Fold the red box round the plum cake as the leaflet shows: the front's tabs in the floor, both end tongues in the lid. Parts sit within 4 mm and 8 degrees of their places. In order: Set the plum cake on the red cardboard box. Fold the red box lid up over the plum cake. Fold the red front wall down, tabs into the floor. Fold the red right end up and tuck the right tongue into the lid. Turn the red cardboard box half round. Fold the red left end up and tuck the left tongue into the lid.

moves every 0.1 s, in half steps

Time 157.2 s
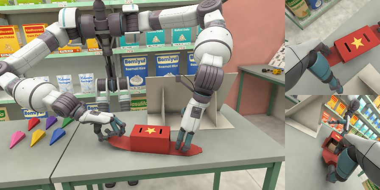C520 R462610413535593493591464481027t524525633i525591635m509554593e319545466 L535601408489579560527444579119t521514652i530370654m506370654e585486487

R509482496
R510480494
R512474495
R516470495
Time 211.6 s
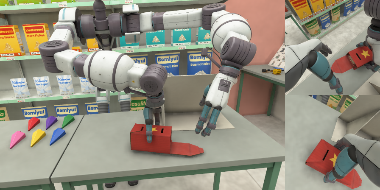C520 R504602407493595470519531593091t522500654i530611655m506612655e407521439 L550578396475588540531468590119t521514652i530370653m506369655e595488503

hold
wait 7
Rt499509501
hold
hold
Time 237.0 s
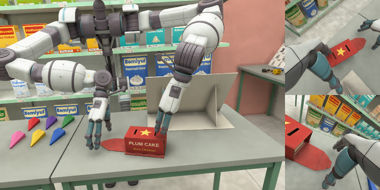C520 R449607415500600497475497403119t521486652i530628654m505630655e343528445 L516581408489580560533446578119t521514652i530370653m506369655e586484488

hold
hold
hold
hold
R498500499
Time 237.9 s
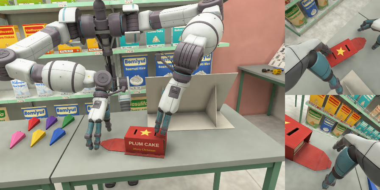C520 R449607415500600497475497403119t521486652i530628654m505630655e343528445 L516581408490580559533446578119t521514652i530370653m506369655e586483488

Ri495502499m501451486
Ri493502498m502431457
Ri494502498m503447445
Rm502475458
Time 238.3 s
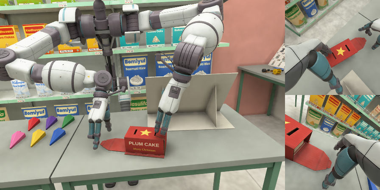C520 R449607415500600497475497403087t521486652i523626654m507561615e343528445 L516581408490580559533446578119t521514652i530370653m506369655e586483488

hold
Rm500498492
Rm500499495
hold
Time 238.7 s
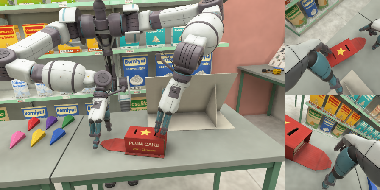C520 R449607415500600497475497403083t521486652i522624654m508555595e343528445 L516581408490580559533446578119t521514652i530370653m506369655e586483488

hold
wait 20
Rt500506501i499499500
R498502499t500510501i499495500
R498506499t500512501i499493500 L500502500
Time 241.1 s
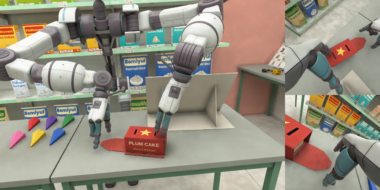C520 R449608415500600497475497403072t521494653i521617656m508554593e343528445 L516581408490580559533446578119t521514652i530370653m506369655e586483488

R498508499t500511501i500493499 L497504501
R500508500t500511500
R497510501t500511500i500495499
R497512501t500510499i500493499 L498502499
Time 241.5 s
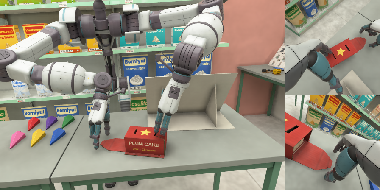C520 R448610415500600497475497403055t521507653i521611655m508554593e343529446 L516582409490580559533446578119t521514652i530370653m506369655e586484488

R497512501t500510495i500490496 L496504500
R498512499t502511487i501489490 L498504499
R496514498t502511482i502490486 L499502497
R496514498t502506488i503491485e498500499
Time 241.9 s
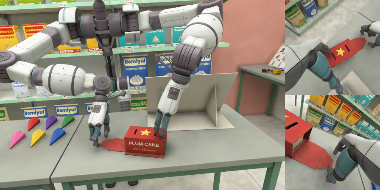C520 R448613415500600497475497403032t523522638i523595642m508554593e343531446 L515582408490580559533446578119t521514652i530370653m506370655e585484487

R496512498t501504492i502497492
R496510498t500504497i501497496 L501500503
R496508498t500504497i499500501m500500499
R498508499t500506498i500496500m500500497
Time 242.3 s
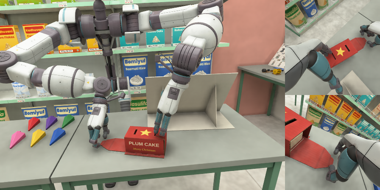C520 R447615414500600497475497403026t524526633i524592637m508554593e343531447 L515582408490580559533446578119t521514652i530370653m506369655e585484487

R500508500t500499500i500498499m500501500
R500506500t501500500i501498497m500501500
Rt501504499i501494497m500500498
Rt500499500i500501500m500500501
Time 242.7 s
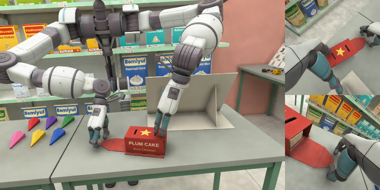C520 R447616414500600497475497403021t525529632i525587634m508555591e343531447 L515582408490580559533446578119t521514652i530370653m506370655e585484487

hold
Rm500500502
hold
hold
hold
L500502500
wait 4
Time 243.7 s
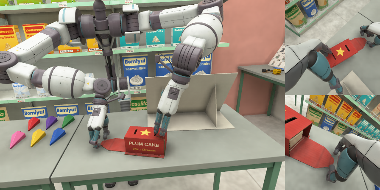C520 R447616414500600497475497403026t524526633i525590635m508555593e343532447 L515582408490580559533447578119t521514652i530370653m506370655e585484487

hold
L502504501
L502508501m500500499
L500510500
R502502501
L501510503m499498500
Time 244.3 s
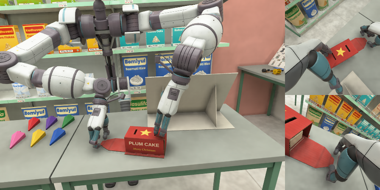C520 R447616414500600497475497403026t524526633i525590635m508555593e343532447 L515583408490580559533447578119t521514652i530370653m506372654e585485487

R500500500 L501510503
L501510503m499496501
L501510503m498495501
hold
L503512504m498493500
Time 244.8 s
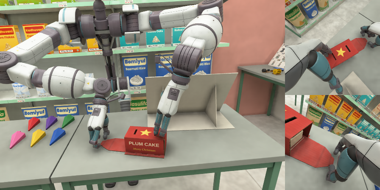C520 R447616415500600497475497403026t524526633i525590635m508555593e343532447 L515583408489581558533448579119t521514652i530370653m507373654e586485488

hold
Lm498492500
Lm497491500
Lm497490500
hold
L501514503m497489499
Lm497488499
L503512504
Lm497487499
Lm497487498
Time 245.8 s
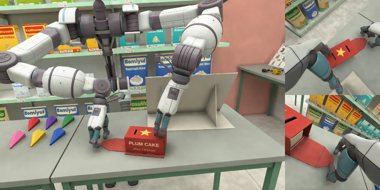C520 R447616415500600497475497403026t524526633i525590635m508555593e343532447 L515583408489581557533449579119t521514652i530370653m506372655e586485488

Lm497486498
hold
Lm497485498
hold
hold
L502512501m496484497
hold
hold
Lm497484496
hold
Lm497484496
Lm497484497
hold
Lm497483497
L501512498504500500500
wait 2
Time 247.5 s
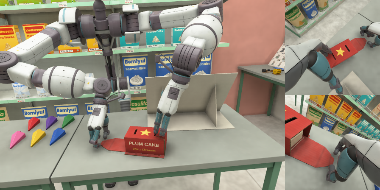C520 R447616415500600497475497403026t524526633i525590635m508555593e343532447 L515583409489581558533448579119t521514652i530370653m506370655e586485488

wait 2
Lm498483497
hold
Lm498482497
L501514498
hold
L501512498
R502504496502498501500
R502504496502496501500
R499504497500494500500 Lm498482496
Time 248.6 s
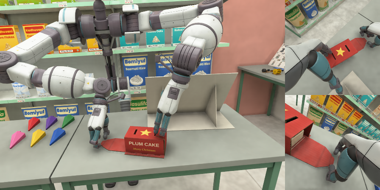C520 R447616415499600497477497403026t524526633i525590635m508555593e343531447 L515583409489581558533448579119t521514652i530370653m506370655e586485488

R499506497500494500500
R499506497
R499506497
Lm498481496
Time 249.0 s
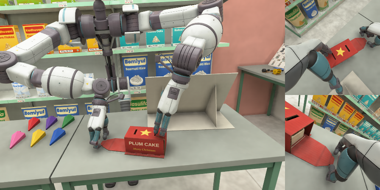C520 R447617415500600497479497402026t524526633i525590635m508555593e342531447 L515583409489581558533448579119t521514652i530370653m506370655e586485488

R502504496
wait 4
Lm498481495
R500506496
hold
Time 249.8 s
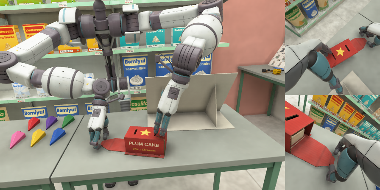C520 R447617414500600497479497402026t524526633i525590635m508555593e342532447 L515583409489581558533448579119t521514652i530370653m506370654e586485488

L501512498
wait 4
Lm499482496
hold
R502504496
R501506498 Lm498482496
R501506498
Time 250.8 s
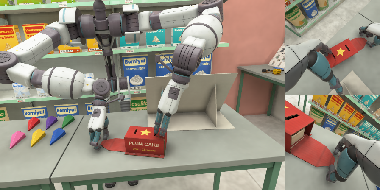C520 R447617414500600497479497402026t524526633i525590635m508555593e342532447 L515583409489581558533448579119t521514652i530370653m506369654e586485488

R499506497
hold
Rt500500501
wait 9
Lm497483496
Lm497483497
hold
hold
hold
Ri500499500
hold
hold
hold
hold
Ri499501500
hold
Lm498484496
hold
hold
hold
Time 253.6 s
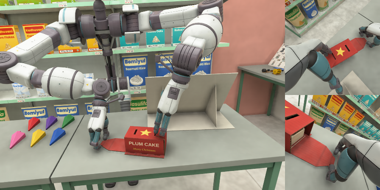C520 R447617414500600497479497402026t524526633i525590635m508555593e342532447 L515583409489581558533448579119t521514652i530370653m506369654e586485488

hold
hold
hold
Lm498484497
hold
hold
Rt499499501
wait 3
Ri500499500
Ri500499500
Ri500499500
Ri500501500
Ri500501500 Lm499484497
hold
hold
Rt500499500
Lm498485497
Rt500504500i500496500
R500504500i500495500
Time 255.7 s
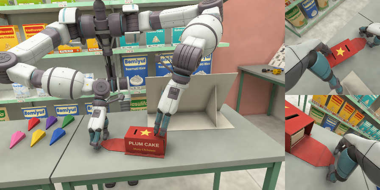C520 R447617414500600497479497402024t524527633i525588635m508555593e342532447 L515583409489581558533448579119t521514652i530370653m506369654e586485488

R500506500
Rt500503500i501495500
Ri500495500
Rt500501500
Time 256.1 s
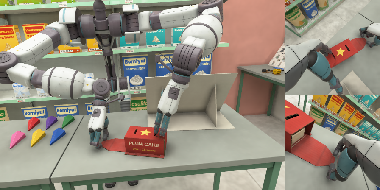C520 R447617415500600497479497402017t524530633i526582635m508555593e342532447 L515583409489581558533448579119t521514652i530370653m506369654e586485488

R499504497t500497500i500495500
hold
R501504498i501496500
Rt500502500i500499500
Rt500504500i500498499m500500497
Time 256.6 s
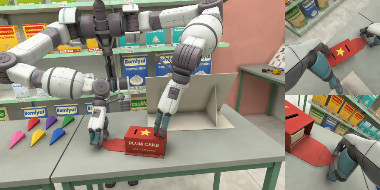C520 R447617415500600497479497402018t524528633i526578635m508555593e342532447 L515583409489581558533448579119t521514652i530370653m506370654e586485488

Rm500499496 Lm498485497
Rt500504499i500496498
Ri501495498m500500496
Rt500504499i501494498m500500496
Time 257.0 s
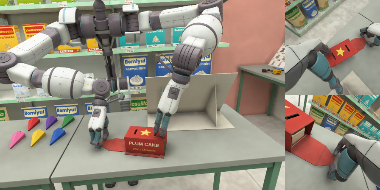C520 R447617415500600497479497402015t524531633i526580635m508554588e342532447 L515583409489581558533448579119t521514652i530370653m506369654e586485488

Rm500500496 L501514498
Rt500504498i501492497m500500496
hold
R500506496500500500500t501505497i502491496m500501497
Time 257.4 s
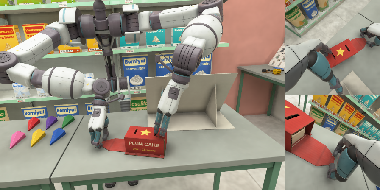C520 R447617415500600497479497402015t524532634i526580636m508554583e342532447 L515583409489581558533448579119t521514652i530370653m506369654e586485488

hold
Rt501506497i502490496m500501497
hold
hold
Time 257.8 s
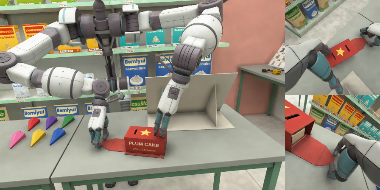C520 R447617415500600497480497402015t524532634i526580636m508555580e342532447 L515583409489581558533448579119t521514652i530370653m506370654e586485488

hold
Lm497485497
hold
hold
Rm500500499 Lm497486498
hold
hold
hold
Lm498485497
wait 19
Lm499485496
hold
hold
Lm498485497
hold
hold
hold
Lm498485498
hold
hold
hold
hold
hold
hold
hold
Lm497486497
hold
hold
hold
Lm497485498
hold
hold
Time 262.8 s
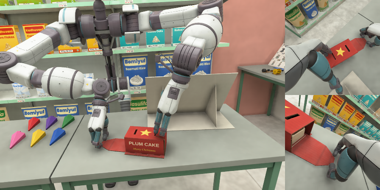C520 R447617415500600497480497402015t524532634i526580636m508555579e342532447 L515583409489581557533448579119t521514652i530370653m506370655e586485488

R500502496 Lm498485497
hold
R501500494
R500496496 L500512500
R502490496501500503500
